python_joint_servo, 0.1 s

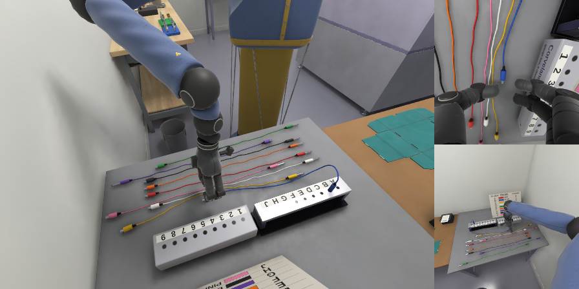R joints 86 32 -105 94 -70 -17 117, 838 -165 71, 21 -5 -98, 81 56 15, 25, tips 0 -24 159, 15 23 161, -15 23 161. Torso joints 794. Base. Camera 1154 -40 652, -66 -17 -73, -19 98 -5
arm.servo_j([1.499, 0.560, -1.834, 1.637, -1.215, -0.293, 2.039])
arm.gripper.move(0.025)
arm.move_thumb(0.000, -0.024, 0.159)
arm.move_index(0.015, 0.023, 0.161)
arm.move_middle(-0.015, 0.023, 0.161)
torso.move(0.794)
base.move(0.000, 0.000, 0.000)

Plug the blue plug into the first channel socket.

arm.servo_j([1.471, 0.559, -1.829, 1.631, -1.193, -0.318, 2.118])
arm.move_middle(-0.015, 0.023, 0.160)
